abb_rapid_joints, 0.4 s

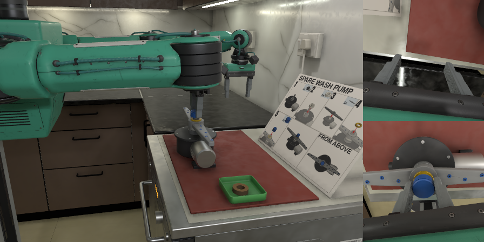R joints 94 18 -91 94 -87 90 70, 573 0 153, 0 0 -100, 10 -99 0, 37. L joints 92 13 -85 50 -93 96 -56, 776 118 180, 0 0 -100, -100 4 0, 76. Torso joints 630. Base. Camera 299 -899 425, 23 92 -31, 97 -24 1
T_ROB_R: MoveAbsJ [93.7,17.8,-91.2,93.5,-86.9,89.6,69.9], vmax, fine, tool0;
T_ROB_R: g_MoveTo 36.5;
T_ROB_L: MoveAbsJ [92.0,13.2,-84.6,50.0,-92.5,95.7,-55.9], vmax, fine, tool0;
T_ROB_L: g_MoveTo 76.3;
Set_torso [629.7];
Set_base [0.0,0.0,0.0];

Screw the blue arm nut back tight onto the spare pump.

T_ROB_R: MoveAbsJ [94.4,17.8,-92.8,93.5,-86.2,88.3,119.5], vmax, fine, tool0;
T_ROB_R: g_MoveTo 0.0;
T_ROB_L: MoveAbsJ [91.9,13.2,-84.6,49.9,-92.5,95.6,-55.9], vmax, fine, tool0;
Set_torso [630.6];
